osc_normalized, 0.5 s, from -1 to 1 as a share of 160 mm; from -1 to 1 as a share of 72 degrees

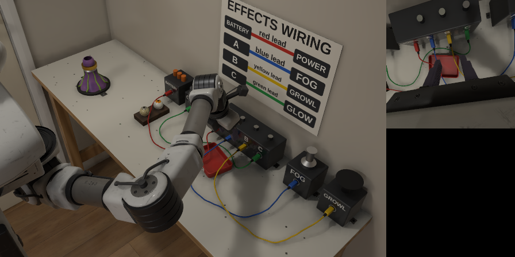R 754 -128 152, 40 0 -92, 0 -100 0, 41. Base. Camera 130 -705 923, 48 57 -67, 76 -65 -1

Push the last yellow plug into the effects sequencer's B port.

[-0.268, -0.003, 0.418, -0.001, 0.102, 0.003, -0.10, 0.000, 0.000, 0.000]
